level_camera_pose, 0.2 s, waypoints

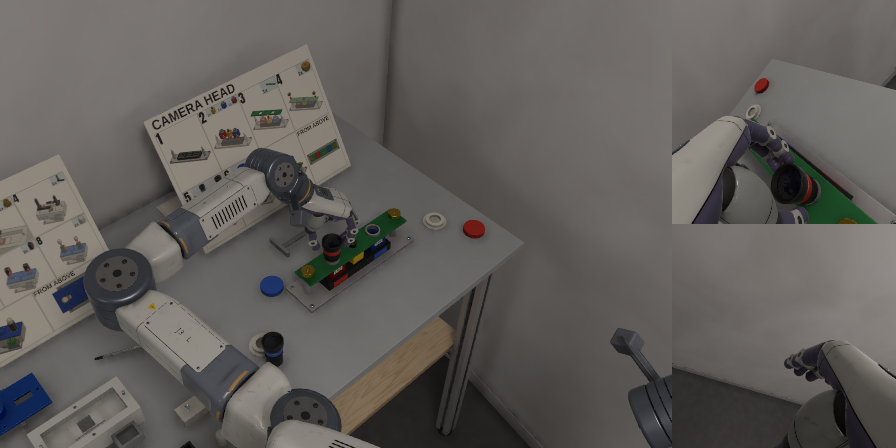R 437 823 397, 0 100 0, 95 0 30, 96, tips 15 -12 123, 21 106 124, 4 106 125, -13 107 122, -28 104 102. L -5 983 912, -1 100 0, -95 -1 -32, 42, tips 15 -17 124, 24 -74 125, 6 -75 125, -10 -43 56, -22 -41 51. Base. Camera 1097, 0 72 70, 100 0 0
R609706349500600500595500530096t500500500i500500500m500500500r500500500l500500500 L499746478499600500405499468042t500500500i500500500m500500500r500500500l500500500 B500500500

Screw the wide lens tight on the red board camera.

L499745478500600500426500432043i500499500m500499500r500501503l500502505
